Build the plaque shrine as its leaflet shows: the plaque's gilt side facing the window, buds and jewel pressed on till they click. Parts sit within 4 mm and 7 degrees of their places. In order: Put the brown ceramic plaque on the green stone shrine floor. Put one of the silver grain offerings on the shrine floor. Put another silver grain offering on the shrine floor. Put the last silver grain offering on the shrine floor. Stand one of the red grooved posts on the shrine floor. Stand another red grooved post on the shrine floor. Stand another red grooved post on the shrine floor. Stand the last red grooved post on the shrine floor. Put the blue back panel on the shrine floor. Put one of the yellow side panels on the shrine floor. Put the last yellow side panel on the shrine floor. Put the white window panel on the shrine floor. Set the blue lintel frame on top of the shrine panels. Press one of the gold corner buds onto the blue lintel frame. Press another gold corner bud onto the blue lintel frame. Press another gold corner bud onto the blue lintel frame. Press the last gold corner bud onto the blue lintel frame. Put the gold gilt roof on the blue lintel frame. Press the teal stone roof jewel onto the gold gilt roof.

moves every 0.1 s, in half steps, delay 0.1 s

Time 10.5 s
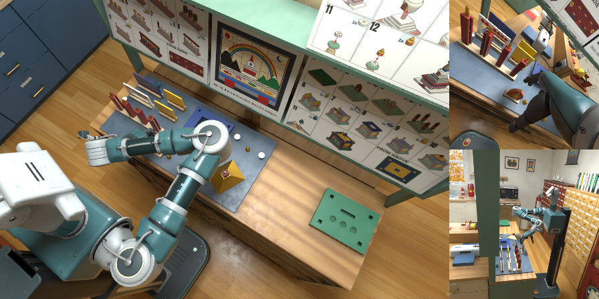C567 R414729349500600500554500584096t515488623i524605624m506606625r490540566l478539560e482672327

hold
R507506510t500505501i500492501m500495500e505482494
R516514524500498500500t500510501i500486501m500489500e517468488
R525522532t500511501i500486501m500488500e519478485
R524526530t500513500i500489500m500488500
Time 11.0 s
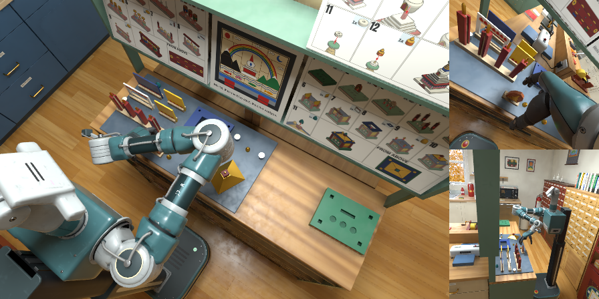C567 R416731352500600500553500585087t515495624i524595626m506599625r490540566l478539560e483669326

R516534521t500512500i500489500m500488500
R509540511t500513500i500489500m500488500
R503540506t500514500i500489500m500488500
R499534501t500512500i500488500m500488500
R497522500t500510500i500490500m500488500
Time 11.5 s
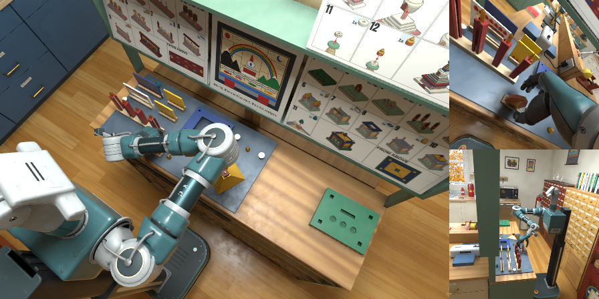C567 R420740356500600500553500585051t515514624i524578626m506581625r490540566l478539560e486673324

R497514500t500509500i500494500m501495500
R499508499t500502500i500497500m501495500
Rt500503500m500497500
Ri500497499
Rt501512497i499493498m499494498r500500498l501500498
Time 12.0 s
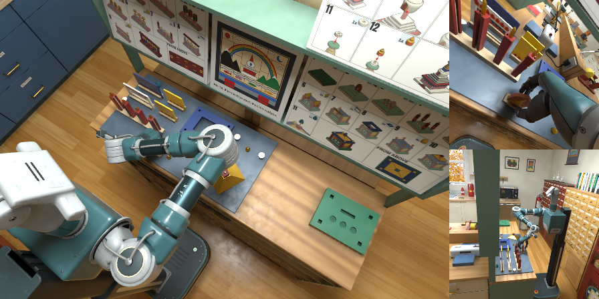C567 R420743356500600500553500585032t515522624i524569626m506570625r490540566l478539560e486675324

Rt500502500i500499500m500499500r501500500l501500500
Rt500499500i500502500r500500501
Rt499497501i500501501m500499501l500500501
Rt500502500i500496500m500496500
Rt500504500i500496500m500495500
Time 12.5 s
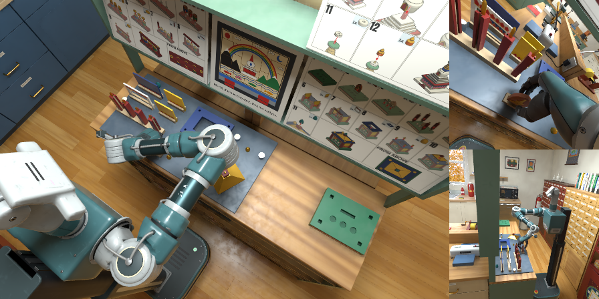C567 R420743356500600500553500585027t515525624i524567625m506567625r490540566l479539560e486675324

Rt500504500i500496500m500495500
Rt500503500i500496500m500495500
Rt500503500i500496500m500495500
Rt500503500i500496500m500495500
Rt500503500i500496500m500495500
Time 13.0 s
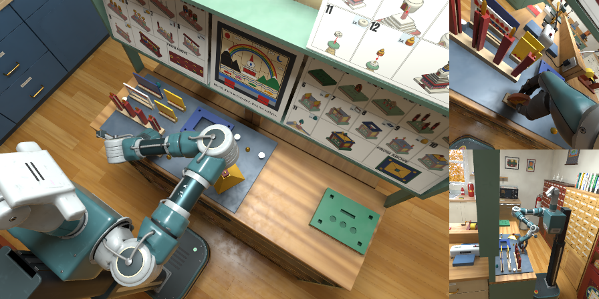C567 R420743356500600500553500585014t515531624i524561625m506560625r490540566l479539560e486675324

Rt500503500i500496500m500495500
Rt500503500i500495500m500495500
Rt500499500i500495500m501500500
Ri500495500m500500499
Rt500503500i500499500m500498499
